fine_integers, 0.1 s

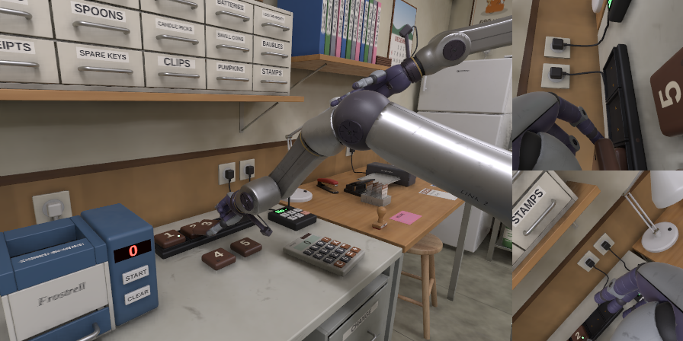R 546 50 448, 38 86 -35, 75 -50 -42, 106, tips 16 -12 136, 28 115 137, 6 116 138, -18 116 134. L 781 306 81, 63 40 -67, -62 78 -12, 34, tips 16 -11 137, 26 -93 138, 6 -31 79, -11 -28 70. Camera 98 752 442, 73 -64 -24, -66 -75 2
54624,4952,44796,-19447,-6939,-9851,10560,1640,-1207,13575,2838,11470,13733,550,11564,13784,-1762,11578,13387,78078,30646,8073,-8218,21633,2091,3417,1620,-1124,13687,2626,-9257,13819,550,-3126,7928,-1101,-2788,7042

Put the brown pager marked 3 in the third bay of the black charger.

54612,4968,44791,-19447,-6949,-9849,10560,1640,-1205,13575,2837,11469,13733,550,11563,13785,-1762,11577,13388,78664,29710,8180,-7208,21907,1736,1915,2057,-4245,13176,2330,-6204,13229,550,-3125,7912,-1091,-2789,7027
